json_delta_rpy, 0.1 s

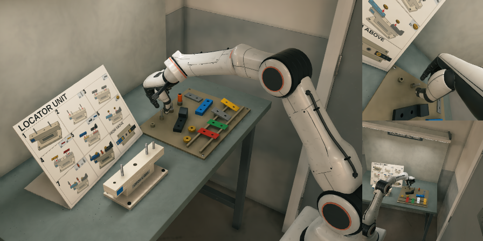R 826 -147 61, 3 -26 -96, 100 -6 5, 15, tips 21 40 177, 22 92 178, 9 62 105, -14 57 94, -30 55 84. Camera -33 748 882, 52 -62 -58, -76 -65 0

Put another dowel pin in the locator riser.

{"arm": {"position": {"x": -0.1, "y": 0.0, "z": -3.3}}}
